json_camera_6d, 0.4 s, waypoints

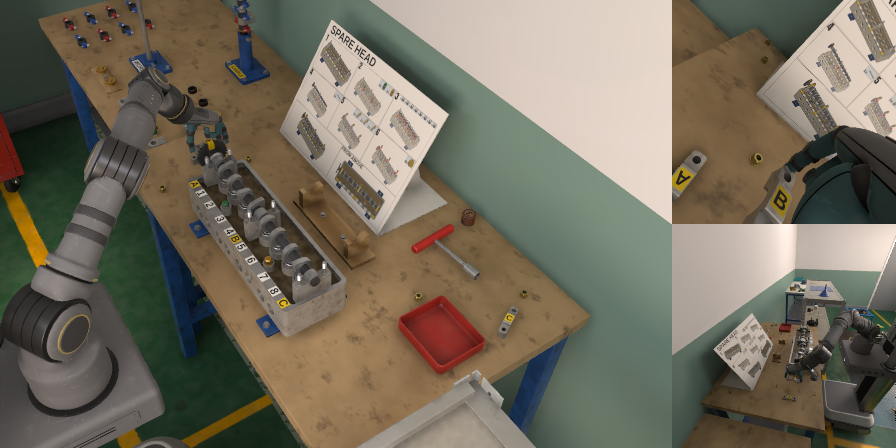R -283 -179 1581, -2 70 72, 91 -28 30, 44, tips 13 1 105, 13 78 106, 5 38 53. Base. Camera 1101, 2 -70 -72
{"arm": {"position": [-0.283, -0.179, 1.581], "rotation": [-0.412, -0.659, 0.629, 0.911, -0.283, 0.300], "gripper": 0.044, "thumb": [0.013, 0.001, 0.105], "index": [0.013, 0.078, 0.106], "middle": [0.005, 0.038, 0.053]}, "base": [0.000, 0.000, 0.000]}

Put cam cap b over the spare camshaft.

{"arm": {"position": [-0.225, -0.203, 1.412], "rotation": [-0.474, -0.634, 0.611, 0.880, -0.329, 0.342], "gripper": 0.029, "thumb": [0.014, 0.022, 0.104], "index": [0.014, 0.059, 0.106], "middle": [0.005, 0.037, 0.054]}, "base": [0.000, 0.000, 0.000]}
